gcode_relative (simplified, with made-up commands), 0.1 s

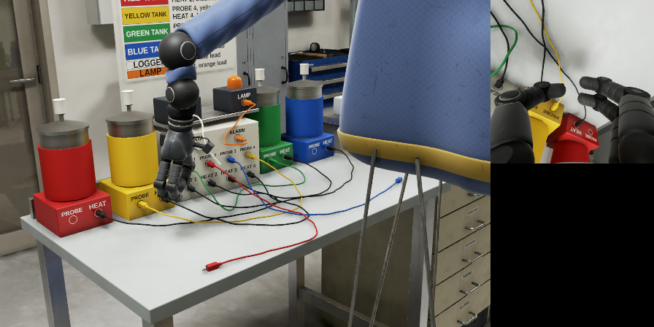R 733 -23 102, 18 -1 -98, -36 93 -7, 20, tips 0 -22 159, 15 21 161, -15 20 160. Base. Camera -270 896 575, 62 -73 -28, -77 -64 -3

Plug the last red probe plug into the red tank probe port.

G91 G1 X-11.0 Y4.8 Z1.1 A0.2 B0.1 C3.5 S20.1
